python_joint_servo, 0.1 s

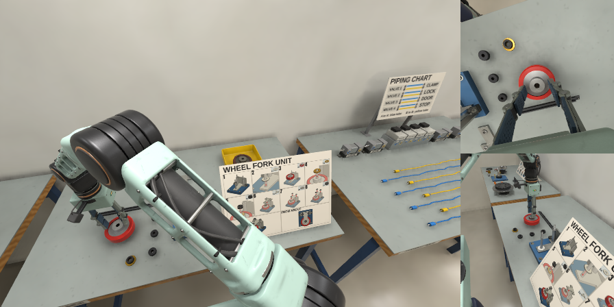R joints -46 52 2 75 -2 53 49, 442 445 77, 0 0 -100, 0 100 0, 55. Torso joints 451. Base. Camera 2 116 715, 73 -17 -66, -23 -97 0
arm.servo_j([-0.798, 0.912, 0.042, 1.302, -0.042, 0.929, 0.850])
arm.gripper.move(0.055)
torso.move(0.451)
base.move(0.000, 0.000, 0.000)

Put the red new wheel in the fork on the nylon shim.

arm.servo_j([-0.798, 0.921, 0.041, 1.307, -0.042, 0.914, 0.849])
